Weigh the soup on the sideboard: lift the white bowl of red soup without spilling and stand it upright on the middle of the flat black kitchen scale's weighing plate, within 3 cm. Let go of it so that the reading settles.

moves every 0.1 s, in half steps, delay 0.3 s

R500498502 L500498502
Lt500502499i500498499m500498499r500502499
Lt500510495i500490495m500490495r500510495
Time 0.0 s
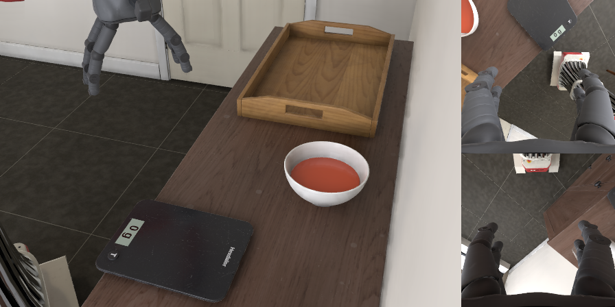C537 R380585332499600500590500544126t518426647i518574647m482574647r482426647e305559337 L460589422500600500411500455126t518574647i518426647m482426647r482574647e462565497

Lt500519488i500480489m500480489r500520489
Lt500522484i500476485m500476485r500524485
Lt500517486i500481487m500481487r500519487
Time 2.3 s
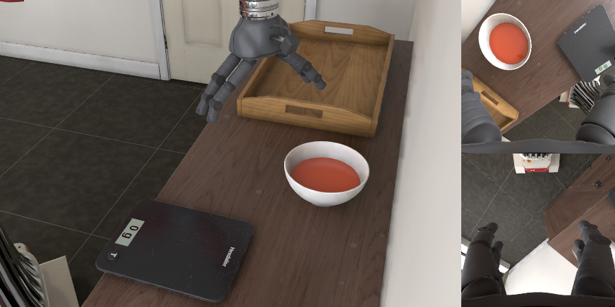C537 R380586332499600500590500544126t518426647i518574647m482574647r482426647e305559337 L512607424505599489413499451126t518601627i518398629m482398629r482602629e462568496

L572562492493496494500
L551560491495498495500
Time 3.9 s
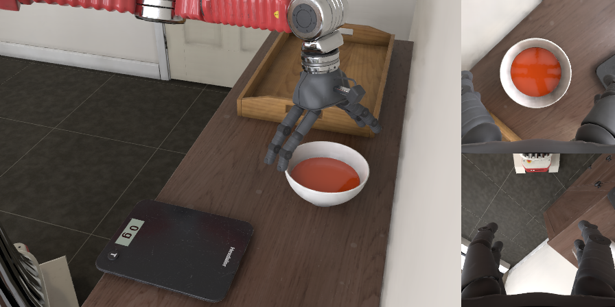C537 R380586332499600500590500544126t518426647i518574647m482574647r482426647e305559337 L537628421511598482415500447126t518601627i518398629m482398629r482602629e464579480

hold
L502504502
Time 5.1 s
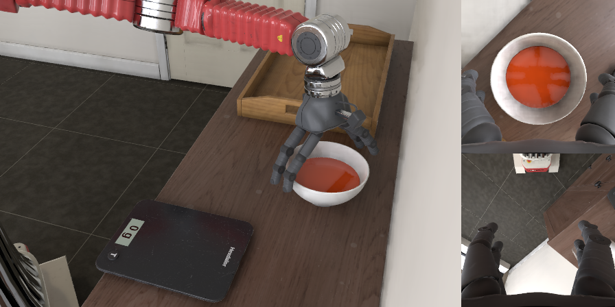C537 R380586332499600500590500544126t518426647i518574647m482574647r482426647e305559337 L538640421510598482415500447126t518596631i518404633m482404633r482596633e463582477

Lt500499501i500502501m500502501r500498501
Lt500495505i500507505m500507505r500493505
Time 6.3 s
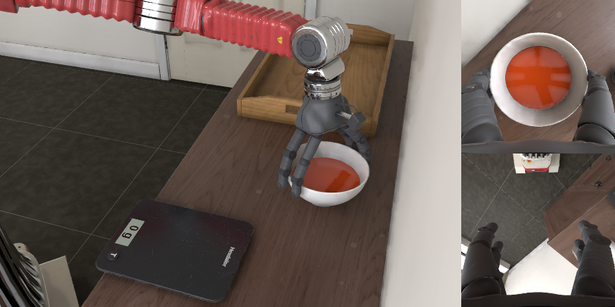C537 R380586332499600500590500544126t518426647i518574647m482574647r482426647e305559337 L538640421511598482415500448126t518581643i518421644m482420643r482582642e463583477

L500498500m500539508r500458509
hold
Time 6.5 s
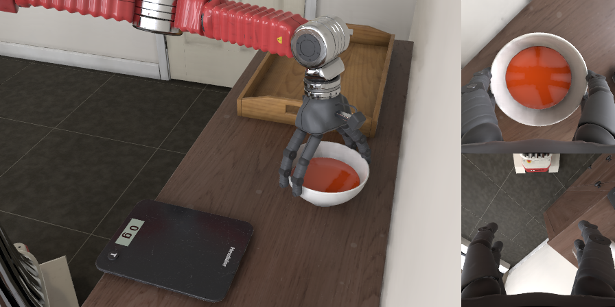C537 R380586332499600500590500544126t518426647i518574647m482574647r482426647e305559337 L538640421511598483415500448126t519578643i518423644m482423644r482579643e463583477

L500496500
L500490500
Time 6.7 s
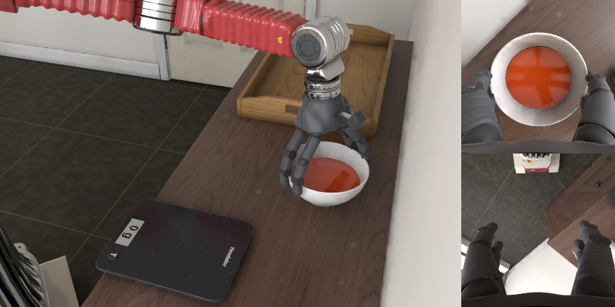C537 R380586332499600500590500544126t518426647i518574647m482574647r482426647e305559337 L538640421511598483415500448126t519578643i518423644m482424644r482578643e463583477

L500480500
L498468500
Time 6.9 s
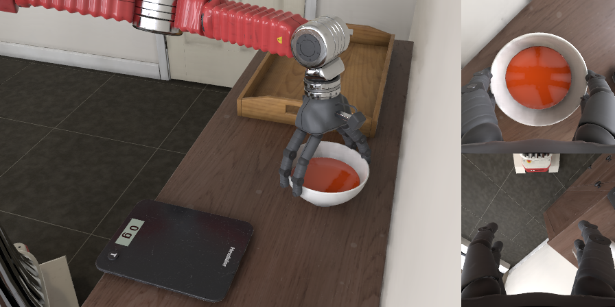C537 R380585332499600500590500544126t518426647i518574647m482574647r482426647e305559337 L538640421511598482415500448126t519579643i518423644m482424644r482578643e463583477

L498458502
L497452503
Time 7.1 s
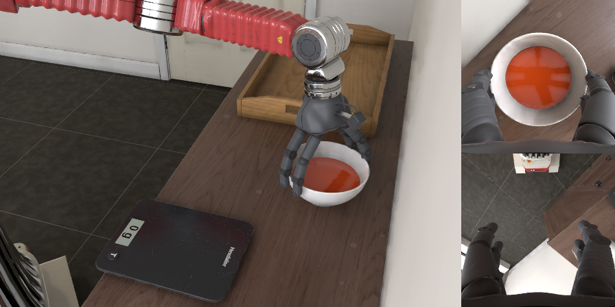C537 R380586332499600500590500544126t518426647i518574647m482574647r482426647e305559337 L538640421511598483415500448126t519579643i518423644m482424644r482578643e463583477

R498496502 L497456503i500542507m500541508
L498466502
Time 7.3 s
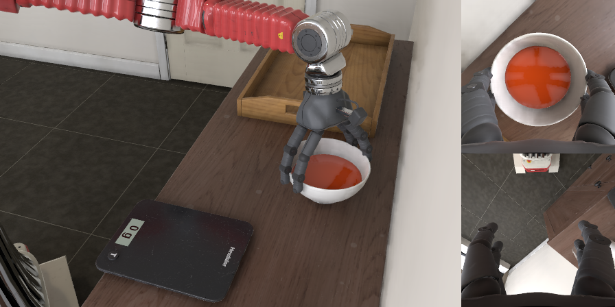C537 R380586332499600500590500544126t518426647i518574647m482574647r482426647e305559337 L538637421510598482415500448126t519579643i518423644m482424644r482578643e463582477

L498476502
L500484502
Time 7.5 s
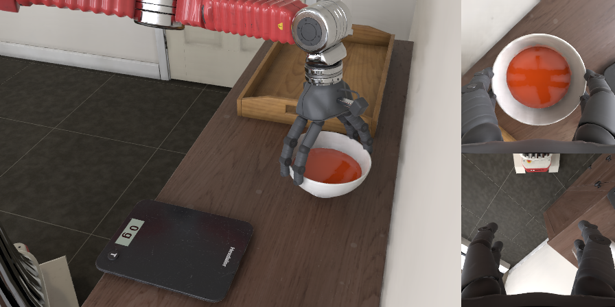C537 R380585332499600500590500544126t518426647i518574647m482574647r482426647e305559337 L538632421511598482415500448126t519578643i518423644m482424644r482578643e464580477

hold
L498492502
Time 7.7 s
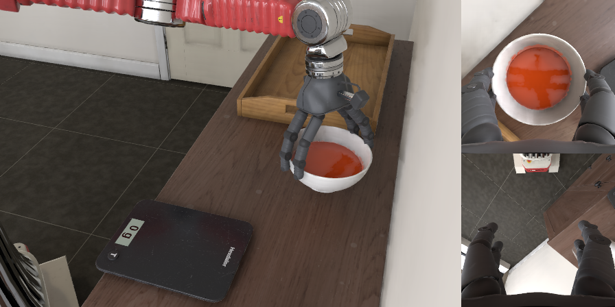C537 R380585332499600500590500544126t518426647i518574647m482574647r482426647e305559337 L538630421511598482415500447126t519578643i518424644m482424644r482578643e464579477

hold
hold
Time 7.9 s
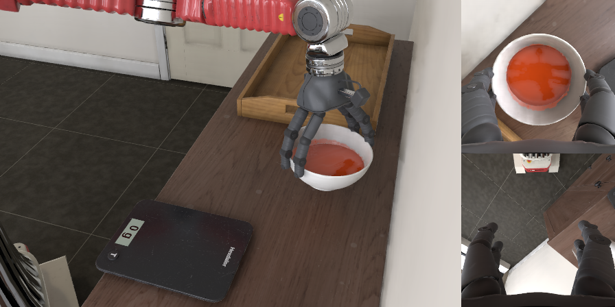C537 R380585332499600500590500544126t518426647i518574647m482574647r482426647e305559337 L538629421511598482415500447126t519578643i518424644m482424644r482578643e464579477

hold
hold
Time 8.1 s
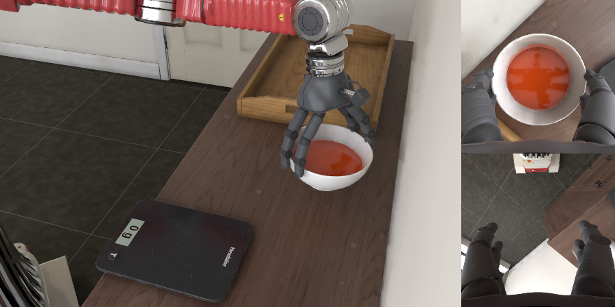C537 R380585332499600500590500544126t518426647i518574647m482574647r482426647e305559337 L538629421511598482415500448126t519578643i518424644m482424644r482578643e464579477

hold
hold
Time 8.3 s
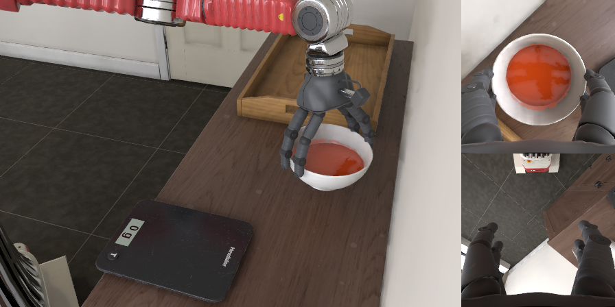C537 R380585332499600500590500544126t518426647i518574647m482574647r482426647e305559337 L538629421511598482415500448126t519578643i518424644m482424644r482578643e464579477

hold
hold
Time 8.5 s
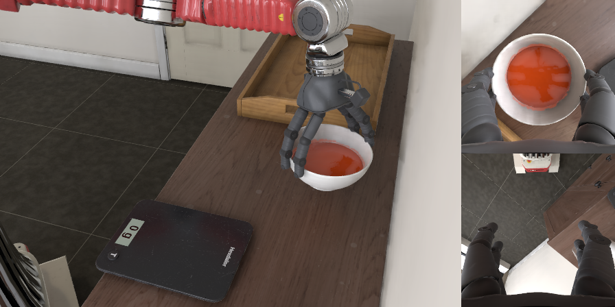C537 R380585332499600500590500544126t518426647i518574647m482574647r482426647e305559337 L538629421511598482415500448126t519578643i518424644m482424644r482578643e464579477

hold
hold
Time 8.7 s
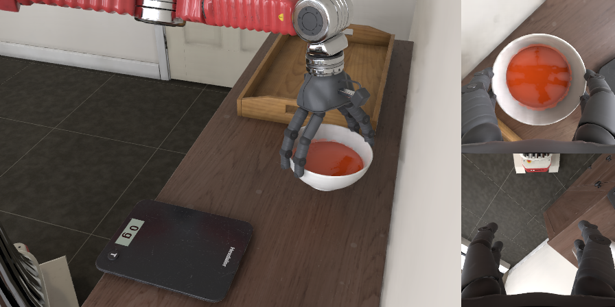C537 R380585332499600500590500544126t518426647i518574647m482574647r482426647e305559337 L538629421511598482415500448126t519578643i518424644m482424644r482578643e464579477

hold
hold
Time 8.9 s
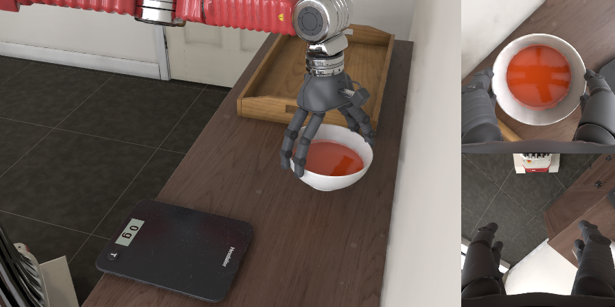C537 R380585332499600500590500544126t518426647i518574647m482574647r482426647e305559337 L538629421511598482415500448126t519578643i518424644m482424644r482578643e464579477

L498492502
L496492501
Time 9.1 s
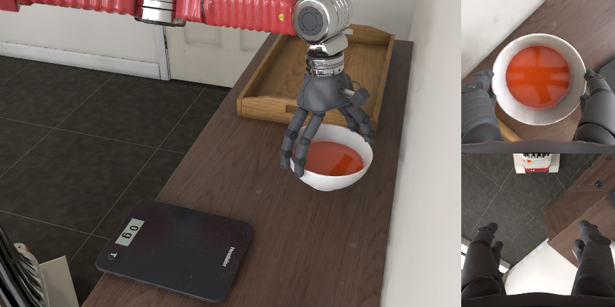C537 R380585332499600500590500544126t518426647i518574647m482574647r482426647e305559337 L538629421511598482415500448126t519578643i518424644m482424644r482578643e464579477

L489490495
L481492492
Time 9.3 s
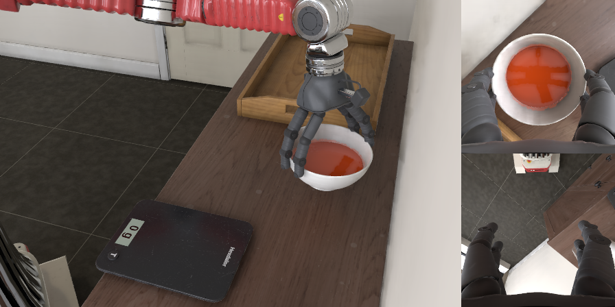C537 R380585332499600500590500544126t518426647i518574647m482574647r482426647e305559337 L538629421511598482415500448126t519578643i518424644m482424644r482578643e464579477

L467492482498500500500
L456492476
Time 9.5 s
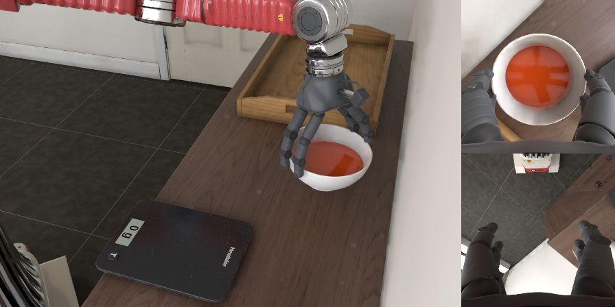C537 R380585332499600500590500544126t518426647i518574647m482574647r482426647e305559337 L538629421511598482415500447126t519578643i518424644m482424644r482578643e464579477

L438492468
L427492461
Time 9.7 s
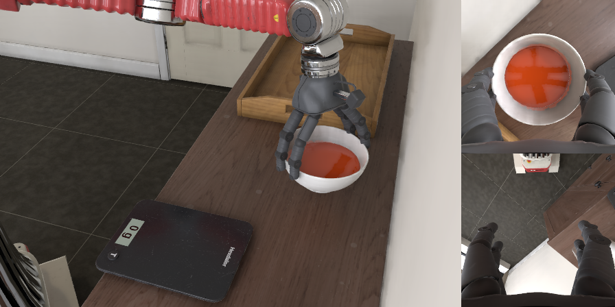C537 R380585332499600500590500544126t518426647i518574647m482574647r482426647e305559337 L536629419511598482415500447126t519578643i518423644m482424644r482578643e464579478

L417492457
L412490455
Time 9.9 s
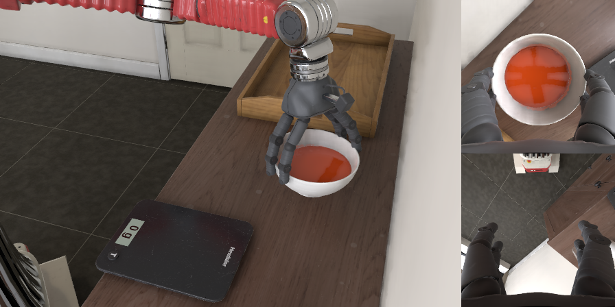C537 R380585332499600500590500544126t518426647i518574647m482574647r482426647e305559337 L530629416511598482415500447126t519578643i518423644m482424644r482578643e464579481

L410490455
L409490451
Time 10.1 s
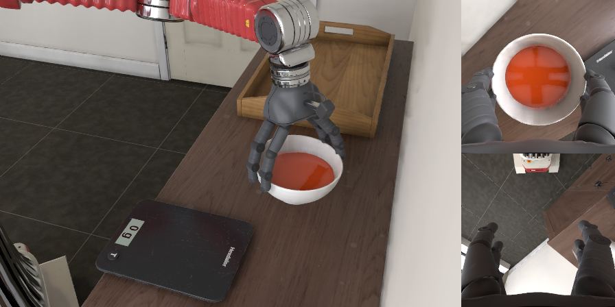C537 R380585332499600501590500544126t518426647i518574647m482574647r482426647e305559337 L522629411511598482415500447126t519578643i518424644m482424644r482578643e463579485

L411492449
L416492452
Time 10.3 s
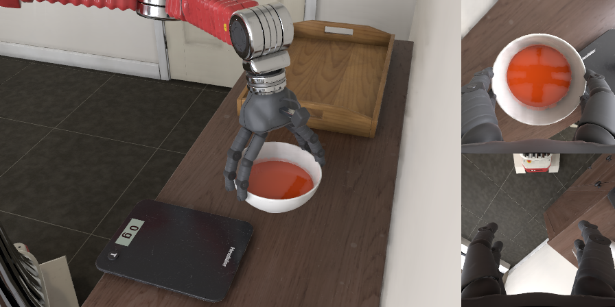C537 R380586332499600501590500544126t518426647i518574647m482574647r482426647e305559337 L512629406511598482415500447126t519578643i518424644m482424644r482578643e463579487

L418492455
L425492459
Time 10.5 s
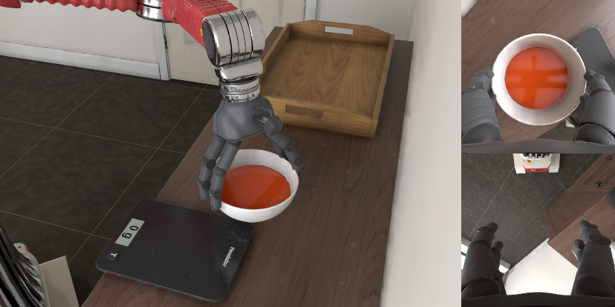C537 R380585332499600500590500544126t518426647i518574647m482574647r482426647e305559337 L502629401511598482415500447126t519578643i518424644m482424644r482578643e463580487

L438500468
L450510474
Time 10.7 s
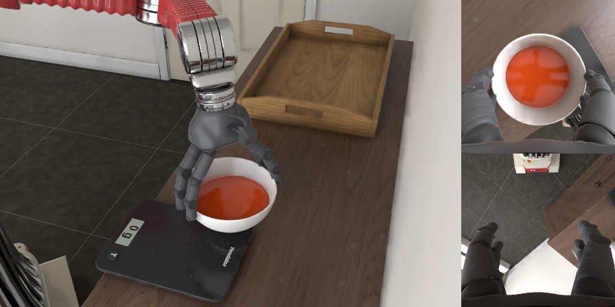C537 R380586332499600500590500544126t518426647i518574647m482574647r482426647e305559337 L493629395511598482415500447126t519578643i518424644m482424644r482578643e463581485

L463514481
L474512488
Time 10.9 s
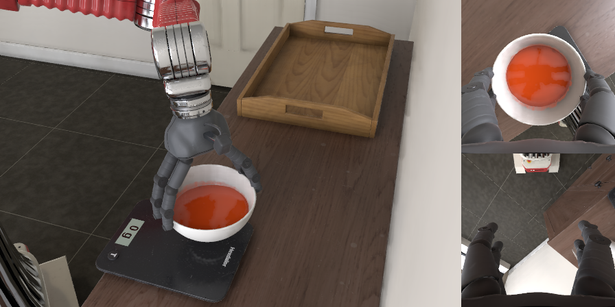C537 R380585332499600500590500544126t518426647i518574647m482574647r482426647e305559337 L486629391511598482415500447126t519578643i518424644m482424644r482578643e463583482

L487510495
L494510499
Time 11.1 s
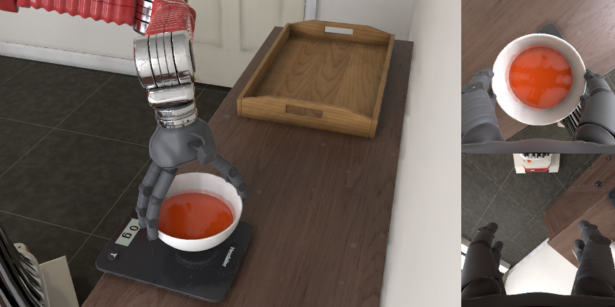C537 R380585332499600500590500544126t518426647i518574647m482574647r482426647e305559337 L481631388511598482415500447126t519578643i518424644m482424644r482578643e462585480

L498506500
L500504502500502500500
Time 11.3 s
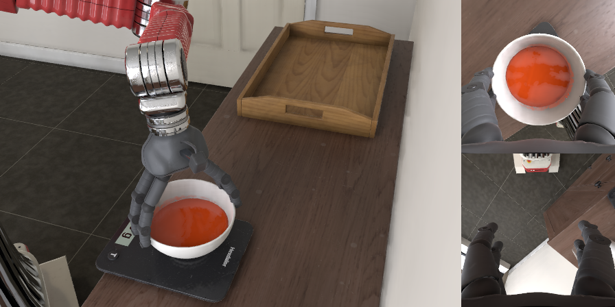C537 R380585332499600500590500544126t518426647i518574647m482574647r482426647e305559337 L479633387511598482415500447126t519578643i518424644m482424644r482578643e462587479

hold
L500502500
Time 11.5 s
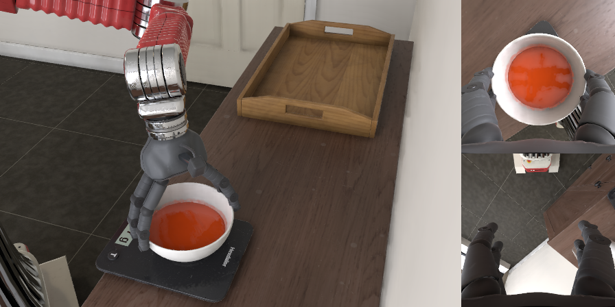C537 R380585332499600500590500544126t518426647i518574647m482574647r482426647e305559337 L479634387511598482415500447126t519578643i518423644m482424644r482578643e462587478

hold
hold
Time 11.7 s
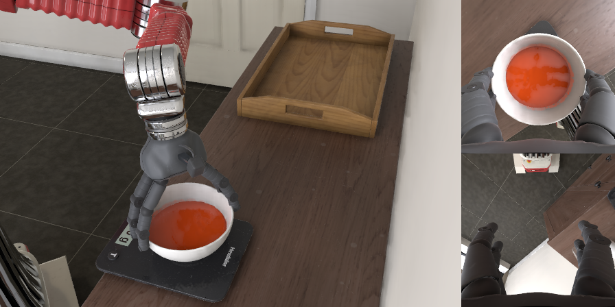C537 R380585332499600500590500544126t518426647i518574647m482574647r482426647e305559337 L479634387511598481415500448126t519578643i518424644m482424644r482578643e462587479

hold
L500506500t499488504i500521506m500520506r500479507
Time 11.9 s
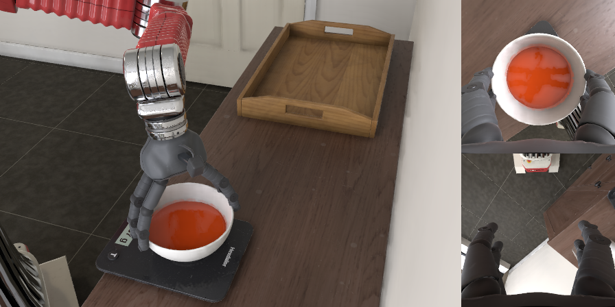C537 R380585332499600500590500544126t518426647i518574647m482574647r482426647e305559337 L479634387511598481415500448126t519578643i518423644m482424644r482578643e462587479

Lt500501500i500500501m500500501r500500501
Li500499500r500501500
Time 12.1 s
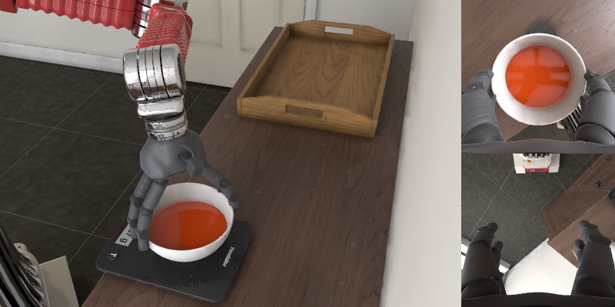C537 R380585332499600500590500544126t518426647i518574647m482574647r482426647e305559337 L479634387511598481415500448126t519578643i518423644m482424644r482578643e462587479

Lm500501501
Lt500500501i500501500m500502501r500498500
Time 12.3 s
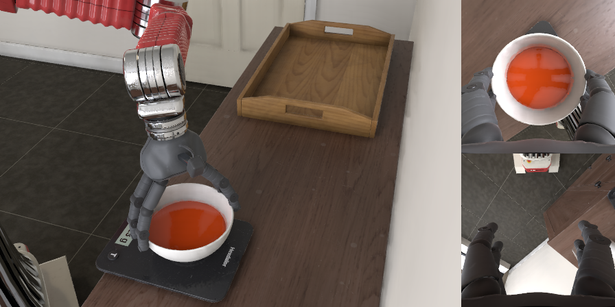C537 R380585332499600500590500544126t518426647i518574647m482574647r482426647e305559337 L479634387511598481415500448126t519579643i518423644m482423644r482579643e462587479

Lt500500501i500500499m500501501r500498500
Lt500503498i500496497m500498500r500503498
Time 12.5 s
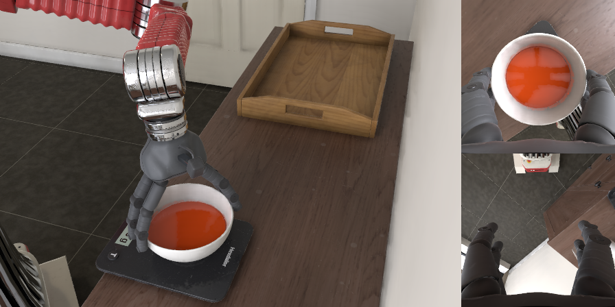C537 R380585332499600500590500544126t518426647i518574647m482574647r482426647e305559337 L479635387511598481415500448126t519581643i518420644m482420643r482582642e462587479

Lt500507494i500490493m500493496r500510493
Lt499509492i500487491m500490493r500517489
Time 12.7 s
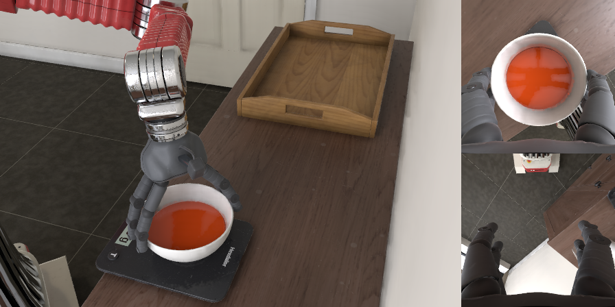C537 R380585332499600500590500544126t518426647i518574647m482574647r482426647e305559337 L479635387511598481415500448126t519582643i518420643m482420643r482582641e462587479

Lt499508493i500486491m500488490r500516490
Lt499507494i500488492r500511493
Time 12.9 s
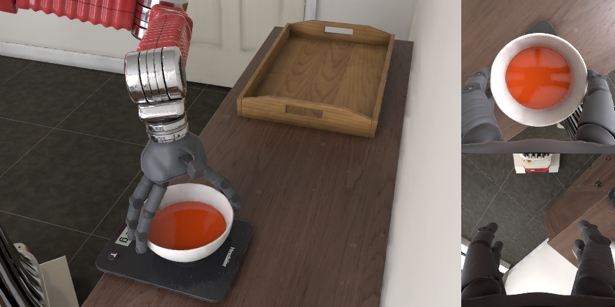C537 R380585332499600500590500544126t518426647i518574647m482574647r482426647e305559337 L479635387511598482415500448126t519583642i518418642m482417642r482584640e462588478

Lt500504497i500493496m500495496
Li500497498m500498499r500503498
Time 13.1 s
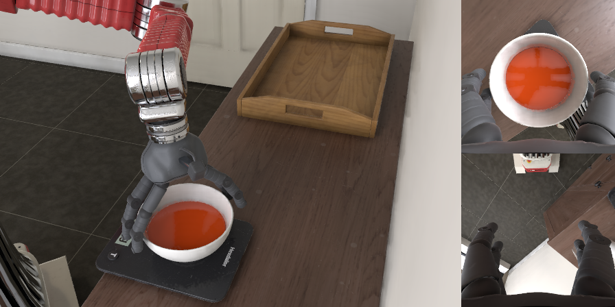C537 R380585332499600500590500544126t518426647i518574647m482574647r482426647e305559337 L479636387511598482415500448126t519590636i518410636m482411638r482594633e462588478

Li500499500r500501499
L500492502i500502501r500499500
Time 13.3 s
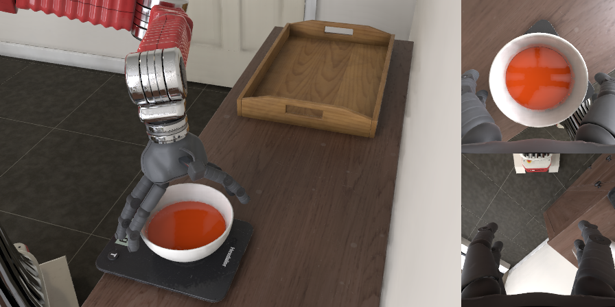C537 R380585332499600500590500544126t518426647i518574647m482574647r482426647e305559337 L479636387511598482415500448126t518594633i518404632m482407634r482600630e462588478

L498486502i500503502r500498502
L495470505i500503502r500499501
